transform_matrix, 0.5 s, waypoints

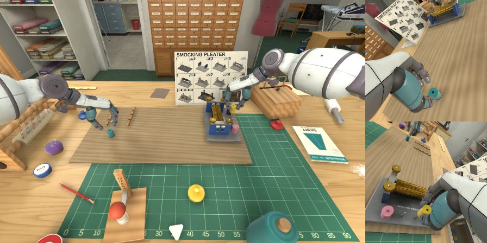R 845 -251 111, 0 0 -100, 34 94 0, 17, tips 21 40 153, 34 77 155, 8 78 154. L 745 345 82, 0 0 -100, -64 77 0, 34, tips 22 -31 153, 34 -85 155, 9 -85 154. Base. Head 0 41. Camera 193 0 584, 75 0 -66, 0 -100 0
right matrix: -0.941 0.339 -0.003 0.845 0.339 0.941 -0.002 -0.251 0.002 -0.003 -1.000 0.111; gripper: 0.017; thumb: 0.021 0.040 0.153; index: 0.034 0.077 0.155; middle: 0.008 0.078 0.154
left matrix: -0.767 -0.642 0.001 0.745 -0.642 0.767 0.003 0.345 -0.002 0.002 -1.000 0.082; gripper: 0.034; thumb: 0.022 -0.031 0.153; index: 0.034 -0.085 0.155; middle: 0.009 -0.085 0.154
base: 0.000 0.000 0.000
head: 0.000 0.722

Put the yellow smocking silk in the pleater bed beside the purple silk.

right matrix: -0.941 0.339 -0.002 0.844 0.339 0.941 -0.003 -0.252 0.001 -0.003 -1.000 0.101; gripper: 0.002; thumb: 0.022 0.057 0.148; index: 0.033 0.068 0.152; middle: 0.008 0.070 0.151
head: 0.000 0.724
